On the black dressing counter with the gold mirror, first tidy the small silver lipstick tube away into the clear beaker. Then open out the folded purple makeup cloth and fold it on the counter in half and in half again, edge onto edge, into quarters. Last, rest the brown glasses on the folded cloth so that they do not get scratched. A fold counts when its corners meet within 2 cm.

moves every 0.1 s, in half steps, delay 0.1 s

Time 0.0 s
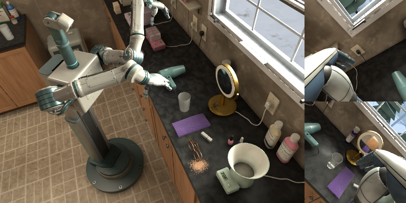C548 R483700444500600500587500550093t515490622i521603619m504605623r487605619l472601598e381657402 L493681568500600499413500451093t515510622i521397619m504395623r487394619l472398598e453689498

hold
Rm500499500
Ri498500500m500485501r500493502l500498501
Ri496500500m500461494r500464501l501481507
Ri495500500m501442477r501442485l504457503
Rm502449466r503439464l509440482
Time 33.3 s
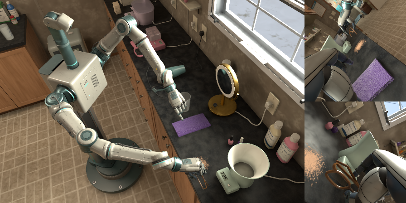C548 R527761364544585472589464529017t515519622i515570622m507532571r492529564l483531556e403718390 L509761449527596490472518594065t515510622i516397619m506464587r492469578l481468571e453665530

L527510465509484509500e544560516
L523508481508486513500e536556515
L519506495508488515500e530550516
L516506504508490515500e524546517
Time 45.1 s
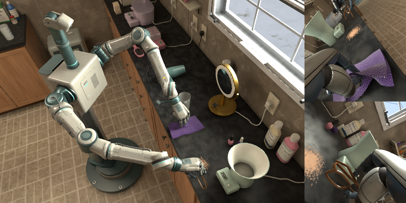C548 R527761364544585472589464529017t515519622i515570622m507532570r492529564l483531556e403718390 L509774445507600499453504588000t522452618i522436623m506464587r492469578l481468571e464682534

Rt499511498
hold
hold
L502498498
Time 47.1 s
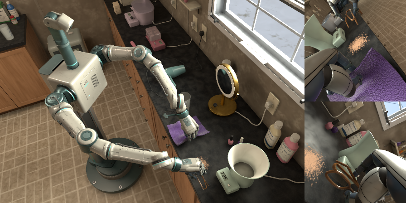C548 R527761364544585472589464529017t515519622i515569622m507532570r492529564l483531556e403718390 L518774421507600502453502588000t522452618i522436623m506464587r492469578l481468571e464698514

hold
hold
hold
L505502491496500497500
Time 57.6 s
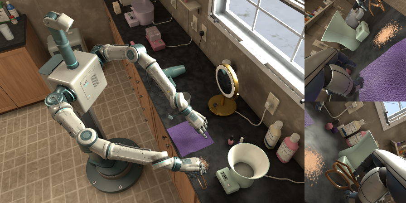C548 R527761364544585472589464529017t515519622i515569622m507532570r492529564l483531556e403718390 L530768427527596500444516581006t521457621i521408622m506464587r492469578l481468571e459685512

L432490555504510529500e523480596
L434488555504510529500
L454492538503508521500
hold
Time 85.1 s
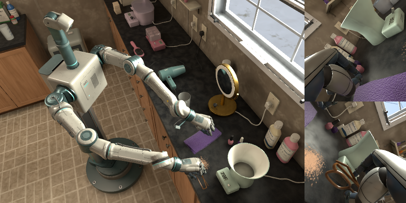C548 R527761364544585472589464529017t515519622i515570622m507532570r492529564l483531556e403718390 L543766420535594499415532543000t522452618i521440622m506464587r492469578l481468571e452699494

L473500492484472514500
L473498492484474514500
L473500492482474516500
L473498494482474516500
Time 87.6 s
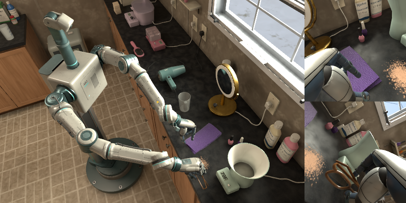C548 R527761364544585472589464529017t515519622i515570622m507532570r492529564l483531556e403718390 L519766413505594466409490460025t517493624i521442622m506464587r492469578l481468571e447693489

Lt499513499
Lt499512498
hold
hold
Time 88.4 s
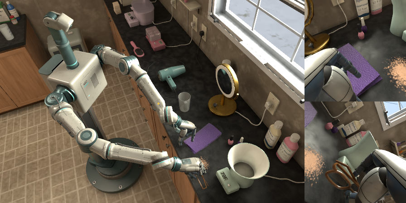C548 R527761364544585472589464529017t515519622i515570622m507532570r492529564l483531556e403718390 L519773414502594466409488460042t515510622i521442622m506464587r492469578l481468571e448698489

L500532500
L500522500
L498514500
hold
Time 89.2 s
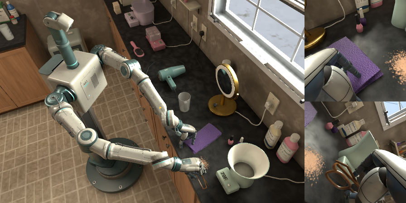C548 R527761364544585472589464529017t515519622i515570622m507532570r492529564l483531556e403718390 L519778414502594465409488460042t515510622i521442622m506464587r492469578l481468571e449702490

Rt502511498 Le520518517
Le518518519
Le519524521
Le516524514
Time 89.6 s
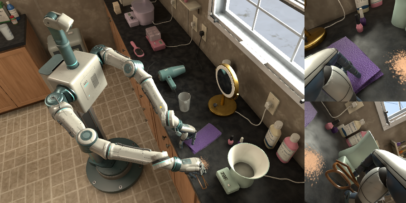C548 R527761364544585472589464529017t516519622i515569622m507532570r492529564l483531556e403717390 L519778414502594465409488460042t515510622i521443622m506464587r492469578l481468571e453706494

L502504502e514526514
hold
Re502502500 L500504500e510534514
L498504500e512538514
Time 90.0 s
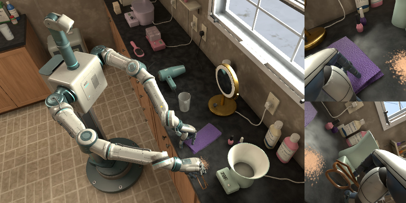C548 R527761364544585472589464529017t516519622i515569622m507532570r492529564l483531556e402718390 L519778413502594465409487461042t515510622i521443622m506464587r492469578l481468571e456711497

Le509536511
L502506502e505538509
Le501542506
Le499538504
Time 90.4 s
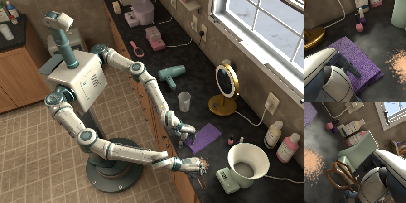C548 R527761364544585472589464529017t516519622i515569622m507532570r492529564l483531556e403718390 L519778413502594465409487461041t515510622i521443622m506464587r492469578l481468571e456719499

L500506502e498536502
L500506502502500500500e494534499
L492506501e496528501
L476506499e503522510
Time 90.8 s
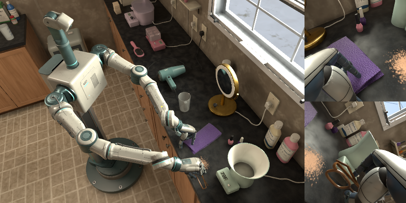C548 R527761364544585472589464529017t516519622i515569622m507532570r492529564l483531556e403718390 L519778414502594465409487461042t515510622i521443622m506464587r492469578l481468571e456725499

L466506497e506518515
L460508494500500498500
L460508494503498492500
L462508495504500486500
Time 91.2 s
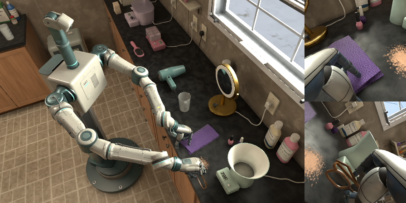C548 R527761364544585472589464529017t516519622i515569622m507532570r492529564l483531556e403718390 L511778413506594466409491460042t515510622i521442622m506464587r492469578l481468571e457728503

L464510495507500481500
Rt500511498 L466510495510500473500
L467510493511500467500
L467510493511500465500e484522488
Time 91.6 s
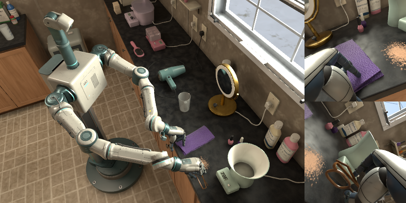C548 R527761364544585472589464529017t515519622i515569622m507532570r492529564l483531556e403718390 L506779412521593470409508460043t515510622i521441622m506464587r492469578l481468571e456730502

L467510493511500465500
L468510496511500465500
L470510496511500465500
L469510494509500463500
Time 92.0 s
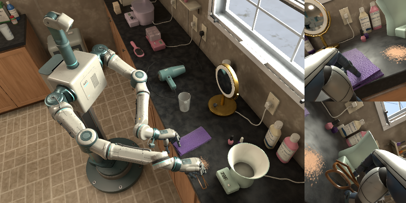C548 R527761364544585472589464529017t515519622i515570622m507532570r492529564l483531556e403718390 L500780412545586477414534462043t515510622i521440622m506464587r492469578l481468571e452734499

L475508494508500469500
L486506498
hold
hold
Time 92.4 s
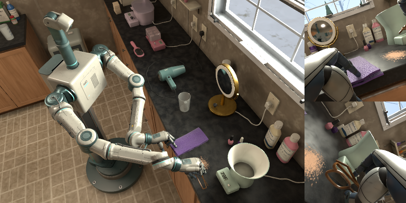C548 R527761364544585472589464529017t515519622i515570622m507532570r492529564l483531556e403718390 L496780411559578481421550464043t515510622i521440622m506464587r492469578l481468571e450736496

hold
Lt502488500
Lt502485502
Lt503472504
Lt503466501
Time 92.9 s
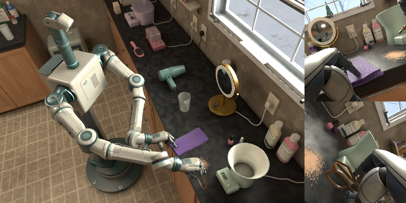C548 R527761364544585472589464529017t515519622i515570622m507532570r492529564l483531556e403718390 L496780411559578481421550464031t517498623i521440622m506464587r492469578l481468571e450736496

Lt504463496
Lt505463490
Lt504471488
Lt504478488
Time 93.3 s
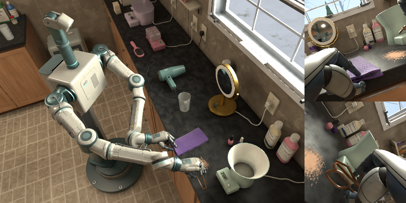C548 R527761364544585472589464529017t515519622i515570622m507532570r492529564l483531556e403718390 L496780411559578481422550464000t521459621i521437623m506464587r492469578l481468571e450736496

hold
hold
hold
hold
L506482499499498506500
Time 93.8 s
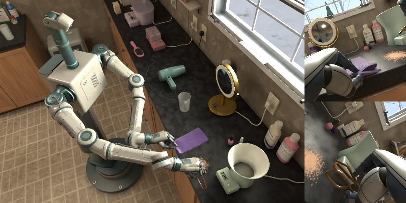C548 R527761364544585472589464529017t515519622i515570622m507532570r492529564l483531556e403718390 L496780411559578481422550464000t523452618i521434623m506464587r492469578l481468571e450736496

L512460500496496512500
L522448505496494516500t501488493
L525452510496494518500e516482512
L532454515494494517500
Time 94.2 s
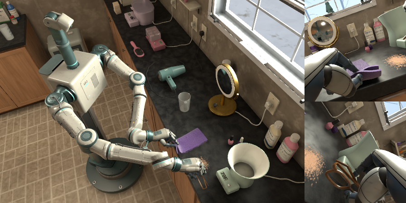C548 R527761364544585472589464529017t515519622i515570622m507532570r492529564l483531556e403718390 L499772412553583481419543460000t523451617i521434623m506464587r492469578l481468571e453732498

L538464519494494517500
Rt499511498 L544470520494494517500
L547478523494494517500
L551486525494494517500
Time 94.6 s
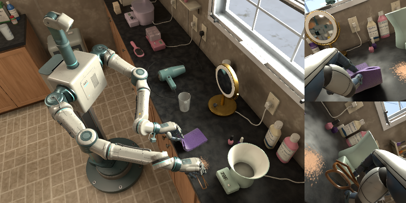C548 R527761364544585472589464529017t514519622i515570622m507532570r492529564l483531556e403718390 L508764416541589478416528454000t523451617i521434623m506464587r492469578l481468571e457727502

L551492525494494517500
L551502525494494517500
L551508525494494517500e507496511
L547516525494494515500e503504508
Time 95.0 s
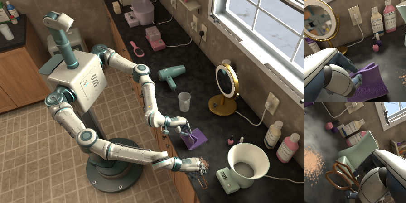C548 R527761364544585472589464529017t514519622i515570622m507532570r492529564l483531556e403718390 L519764421530592476415514449000t522451617i521434623m506464587r492469578l481468571e459725505

L541520522494496513500
L536524519494496511500
L530524516495496509500
Rt502511498 L523526511497498508500
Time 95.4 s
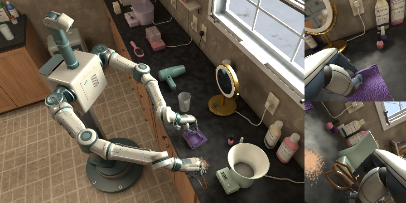C548 R527761364544585472589464529017t514519622i515570622m507532570r492529564l483531556e403718390 L526769425523594473416506446000t522451617i521434623m506464587r492469578l481468571e459725505

L517526508497498504500
L509516505
hold
hold
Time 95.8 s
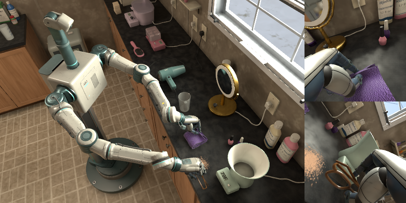C548 R527761364544585472589464529017t515519622i515569622m507532570r492529564l483531556e403718390 L529773427521594472416503445000t522451617i521434623m506464587r492469578l481468571e459725505

hold
hold
Lt498514505i499493500
Li499488500
hold
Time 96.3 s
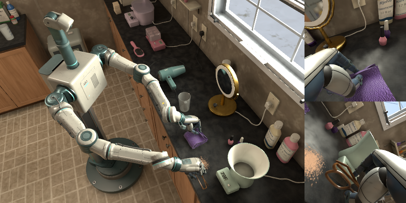C548 R527761364544585472589464529017t515519622i515569622m507532570r492529564l483531556e403718390 L529773427521594472416503445000t521460620i520429624m506464587r492469578l481468571e459725505

Li500488500
Li500488499
Li500488499
Li500488498
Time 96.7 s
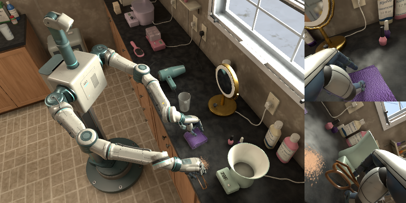C548 R527761364544585472589464529017t515519622i515569622m507532570r492529564l483531556e403718390 L529773427521594472416503445012t520465622i520413623m506464587r492469578l481468571e459725505

Li501489498
hold
hold
hold
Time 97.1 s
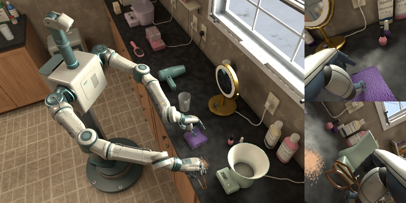C548 R527761364544585472589464529017t515519622i515569622m507532570r492529564l483531556e403718390 L529773427521594472416503445018t520466622i521402621m506464587r492469578l481468571e459725505

hold
L498470500
L492442501
L473436508e514492526
L449448517e518504541
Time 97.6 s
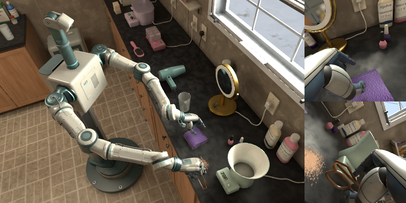C548 R527761364544585472589464529017t515519622i515569622m507532570r492529564l483531556e403718390 L527763427521594472416503445018t520466622i521402621m506464587r492469578l481468571e461723508

L432456525e518512547
L419460529e514516544
L413462528e511512540
L417464527e508508531
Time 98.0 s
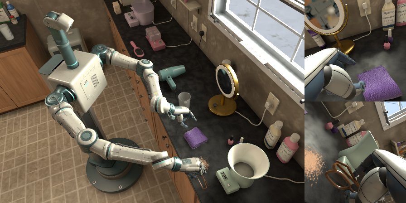C548 R527761364544585472589464529017t515519622i515569622m507532570r492529564l483531556e403718390 L513755432522593471416503445018t520466622i521402621m506464587r492469578l481468571e465726518

L449480517e502508514
hold
hold
hold
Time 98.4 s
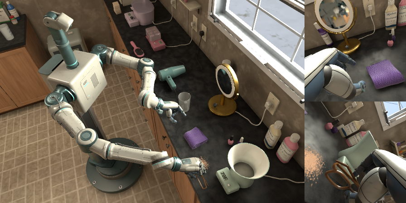C548 R527761364544585472589464529017t515519622i515569622m507532570r492529564l483531556e403718390 L504751436522593472416503445018t520466622i521402621m506464587r492469578l481468571e465727520

hold
hold
L521518479
L544540458502500498500
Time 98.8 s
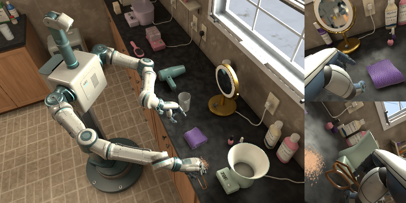C548 R527761364544585472589464529017t515519622i515569622m507532570r492529564l483531556e403718390 L504751435521594472416503445018t520466622i521402621m506464587r492469578l481468571e464726518

L554548447503500496500
L554548447e478494444
L551546453499502496500e474500440
L549546456499502496500
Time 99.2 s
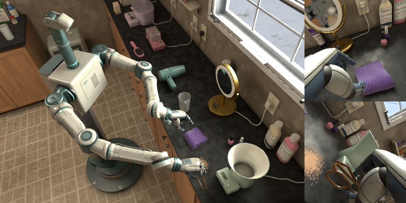C548 R527761364544585472589464529017t515519622i515569622m507532570r492529564l483531556e403718390 L517763423522594474416505445018t520466622i521402621m506464587r492469578l481468571e460725506

L539544467501500496500
L527542480
L515540492
L508532499
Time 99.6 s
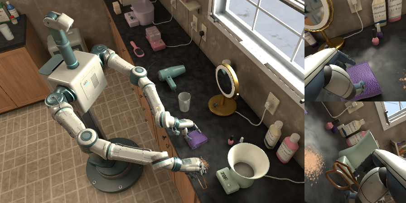C548 R527761364544585472589464529017t515519622i515569622m507532570r492529564l483531556e403718390 L523773418524594474417506445018t520466622i521402621m506464587r492469578l481468571e454724496

L506520503
L508508503
L509504505
L509502505
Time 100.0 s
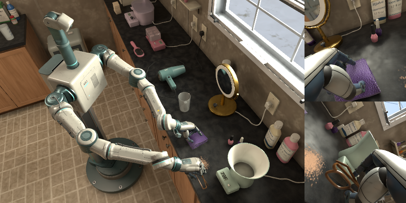C548 R527761364544585472589464529017t515519622i515569622m507532570r492529564l483531556e403718390 L524775418524594474417506445018t520466622i521402621m506464587r492469578l481468571e453725496

hold
hold
hold
L500468500
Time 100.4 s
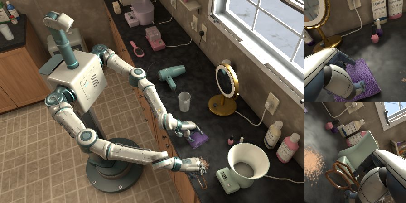C548 R527761364544585472589464529017t515519622i515569622m507532570r492529564l483531556e403718390 L525775419524593474417506445018t521466622i521402621m506464587r492469578l481468571e453725496

L495438503
L482426516e527492540
R501498506 L464432529
R503494535497498506500 L449436543
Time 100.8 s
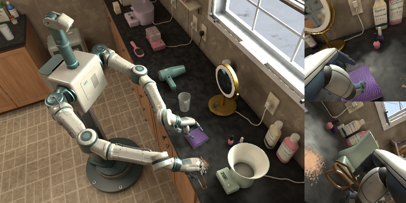C548 R527761364544585472589464529017t515519622i515569622m507532570r492529564l483531556e403718390 L522763421524593474417506445018t520466622i521402621m506464587r492469578l481468571e459723504

R507488564494496511500 L440440550
R507484578492494515500 L434442555
R507486582492494515500 L433444557502502502500e518510559
R507488580494494515500 L437448558504508501500e515510555
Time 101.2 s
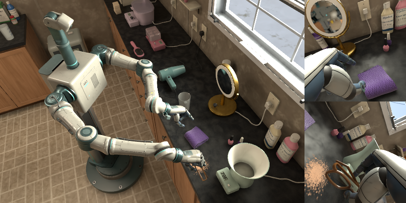C548 R528759378538587469590473533017t515519622i515569622m507532570r492529564l483531556e405709392 L510749433525593473416507446018t520466622i521402621m506464587r492469578l481468571e465724518

R507488578494494515500 L443456559508514499500e507526549
R509492580492494515500 L449462563512522498500e511504562
R509496580492494517500 L454466566514528498500e519462581
R509498582492492517500 L456468571516530498500e517436591
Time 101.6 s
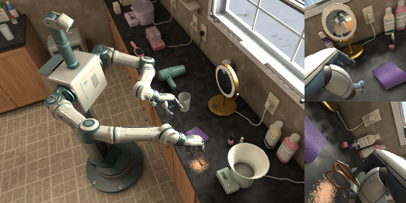C548 R530757395529589466591485539017t515519622i515569622m507532570r492529564l483531556e410704398 L498740446524594475410512458018t520466622i521402621m506464587r492469578l481468571e468723533

R507504582492492517500e534496543 L455472572518530499500e507432592
R507508580489492519500e533502549 L456472571518532499500e501430591
R507512578489492519500 L454470568516532498500
R508514570492492515500 L454470570516532498500e482462584
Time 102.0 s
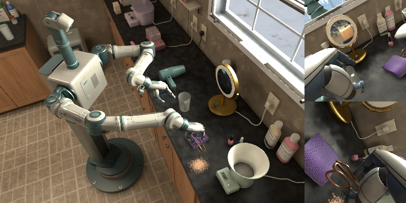C548 R531758412519590461590500545017t515519622i515570622m507532570r492529564l483531556e417703408 L488733462522596481404519481018t520466622i521402621m506464587r492469578l481468571e468711552

R505520561494494511500 L458474567516530498500
R503524547495496505500 L474484541510518499500
R501526533498498502500
R500518514
